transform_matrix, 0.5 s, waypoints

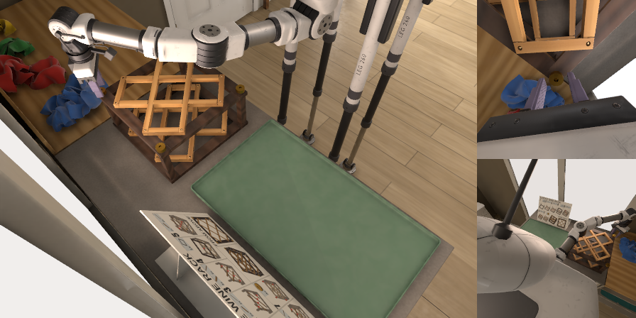R 822 -332 186, 0 0 -100, 58 81 0, 41. Base. Camera 1024 527 934, -35 -41 -84, -72 70 -4
matrix: -0.812 0.583 -0.003 0.822 0.583 0.812 0.000 -0.332 0.002 -0.002 -1.000 0.186; gripper: 0.041
base: 0.000 0.000 0.000

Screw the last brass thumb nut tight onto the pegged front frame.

matrix: -0.812 0.584 0.000 0.778 0.584 0.812 -0.002 -0.309 -0.001 -0.002 -1.000 0.277; gripper: 0.092
